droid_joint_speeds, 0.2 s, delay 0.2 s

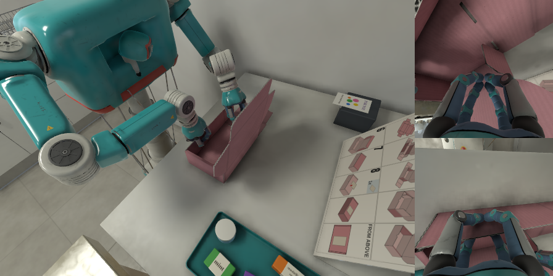R joints 63 29 -76 103 64 -73 41, 375 -23 44, 4 22 -98, 70 69 18, 2, tips 0 -8 119, 9 0 119, 0 8 119, -8 0 119. L joints 29 14 -32 109 19 -94 -38, 476 92 88, 46 -21 -86, -3 97 -25, 7, tips 0 10 123, 10 0 123, 0 -10 123, -11 0 123. Torso joints 500. Base. Camera 720 -349 605, -45 47 -76, 80 59 -11

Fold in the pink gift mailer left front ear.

[0.00, 0.00, 0.00, 0.00, 0.00, 0.00, 0.00, 1.00, 0.000, 0.000, 0.000, 0.000, 0.000, 0.000, 0.000, 0.000, 0.000, 0.000, 0.000, 0.000, -0.14, 0.10, 0.13, 0.23, 0.23, -0.15, -0.06, 0.94, 0.000, 0.000, 0.000, 0.000, 0.000, 0.000, 0.000, 0.000, 0.000, 0.000, 0.000, 0.000, -0.001, 0.000, 0.000, 0.00]
